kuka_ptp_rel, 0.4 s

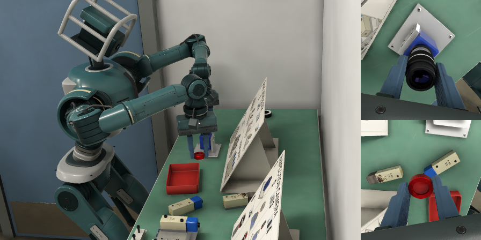R joints 120 58 -105 95 -73 100 -75, 455 -324 1052, 0 0 -100, -93 -36 0, 31. L joints 103 40 -97 119 -81 87 -164, 373 125 947, 0 0 -100, -89 -46 0, 36. Torso joints 342. Base. Camera 784 -1622 1740, -26 88 -40, 97 24 -9

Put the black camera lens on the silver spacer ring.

R: PTP_REL {A1 0.07, A2 -0.01, A3 0.02, A4 -0.05, A5 0.05, A6 0.08, A7 -0.02}
R: GRIP(21.0)
L: PTP_REL {A1 2.16, A2 -0.18, A3 -2.12, A4 -0.02, A5 1.02, A6 -1.40, A7 37.19}
L: GRIP(48.7)
